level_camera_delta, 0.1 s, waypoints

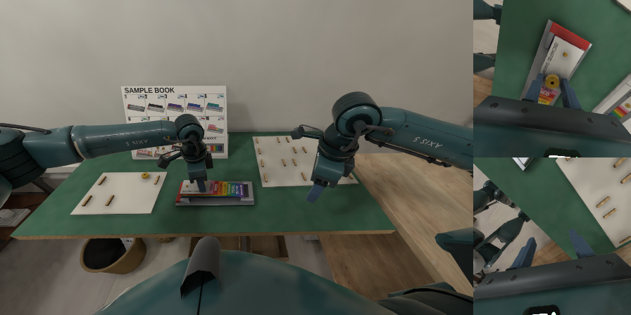R 204 341 251, 0 100 0, 47 0 89, 66. L -116 421 324, 0 100 0, -22 0 98, 35. Base. Camera 1369, 0 68 73, 100 0 0

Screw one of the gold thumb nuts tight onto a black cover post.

R499499500500500500501 L499500500500428500500 B500500500
